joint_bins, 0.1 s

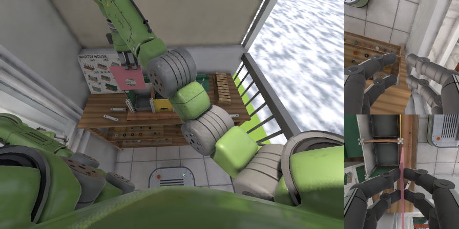R joints -36 76 32 8 110 160 -35, 567 159 428, -1 0 -100, -100 -2 1, 0, tips 18 -6 146, 18 8 146, -18 8 146, -18 -6 146. L joints 61 -9 74 47 120 147 -17, 295 584 156, 0 0 -100, -24 97 0, 13, tips 19 14 146, 18 -15 146, -18 -14 146, -18 15 147. Torso joints 723. Base. Camera 101 1 773, 50 -3 -86, -5 -100 0

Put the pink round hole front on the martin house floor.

128 129 126 128 129 127 129 0 128 128 128 128 128 128 128 128 128 128 128 128 128 128 128 128 128 127 128 27 128 128 128 128 128 128 128 128 128 128 128 128 121 128 128 128
